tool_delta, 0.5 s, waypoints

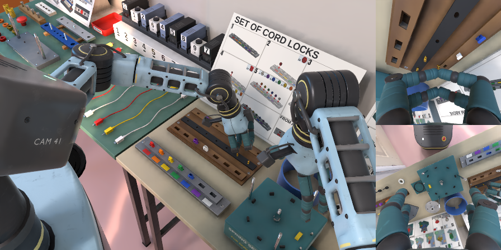R 187 542 355, 0 100 0, -40 0 92, 112, tips 19 -66 131, 19 66 131, -19 66 131, -19 -66 131. L 157 749 623, 41 91 -8, 18 0 98, 0, tips 19 6 108, 19 -6 109, -19 -5 108, -19 6 108. Base. Camera 791, -1 73 68, 100 2 0

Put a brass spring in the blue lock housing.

R500500500 L473500503536470558500t500495496i500509493m500508494r500493494 B500500500
